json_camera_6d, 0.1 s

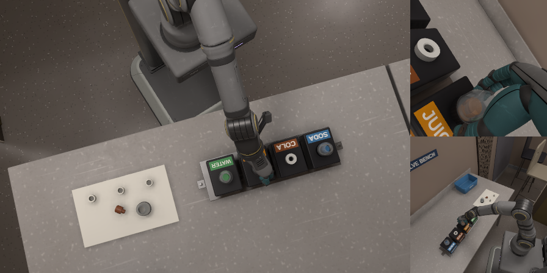R 146 83 1008, -2 14 99, 53 84 -11, 46, tips 13 10 105, 18 68 105, 4 69 106. Base. Camera 1094, 0 -14 -99
{"arm": {"position": [0.146, 0.083, 1.008], "rotation": [0.849, -0.521, 0.087, 0.528, 0.843, -0.106], "gripper": 0.046, "thumb": [0.013, 0.010, 0.105], "index": [0.018, 0.068, 0.105], "middle": [0.004, 0.069, 0.106]}, "base": [0.000, 0.000, 0.000]}

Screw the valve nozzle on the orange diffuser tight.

{"arm": {"position": [0.147, 0.084, 1.005], "rotation": [0.619, -0.777, 0.112, 0.785, 0.614, -0.082], "gripper": 0.046, "thumb": [0.012, 0.009, 0.105], "index": [0.018, 0.068, 0.105], "middle": [0.004, 0.069, 0.106]}, "base": [0.000, 0.000, 0.000]}
